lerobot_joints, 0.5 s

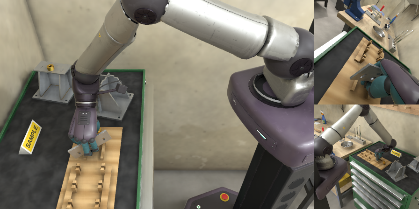R joints 15 66 -25 83 -110 -66 36, 525 -162 24, 0 0 -100, 39 92 0, 0, tips 15 50 119, 23 46 121, 6 53 123, -10 42 55, -22 42 51. Torso joints 903. Base. Camera 540 406 720, -26 -68 -69, -94 35 0
{"j1.pos": 15.4, "j2.pos": 65.9, "j3.pos": -25.1, "j4.pos": 82.5, "j5.pos": -109.7, "j6.pos": -66.3, "j7.pos": 35.8, "grip.pos": 0, "thumb_x.pos": 14.9, "thumb_y.pos": 50.3, "thumb_z.pos": 119.0, "index_x.pos": 22.6, "index_y.pos": 46.3, "index_z.pos": 121.5, "middle_x.pos": 5.8, "middle_y.pos": 53.2, "middle_z.pos": 122.7, "ring_x.pos": -9.7, "ring_y.pos": 42.3, "ring_z.pos": 55.2, "little_x.pos": -21.8, "little_y.pos": 41.6, "little_z.pos": 50.6, "t1.pos": 903.1, "forward.pos": 0.0, "left.pos": 0.0, "turn_left.pos": 0.0}

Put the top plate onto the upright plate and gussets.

{"j1.pos": 16.2, "j2.pos": 63.5, "j3.pos": -24.6, "j4.pos": 89.0, "j5.pos": -101.5, "j6.pos": -59.9, "j7.pos": 38.5, "grip.pos": 0, "thumb_x.pos": 19.9, "thumb_y.pos": 73.1, "thumb_z.pos": 104.9, "index_x.pos": 20.0, "index_y.pos": 38.0, "index_z.pos": 117.3, "middle_x.pos": 4.3, "middle_y.pos": 36.8, "middle_z.pos": 113.3, "ring_x.pos": -9.6, "ring_y.pos": 41.9, "ring_z.pos": 56.2, "little_x.pos": -21.4, "little_y.pos": 41.7, "little_z.pos": 50.6, "t1.pos": 903.2, "forward.pos": 0.0, "left.pos": 0.0, "turn_left.pos": 0.0}
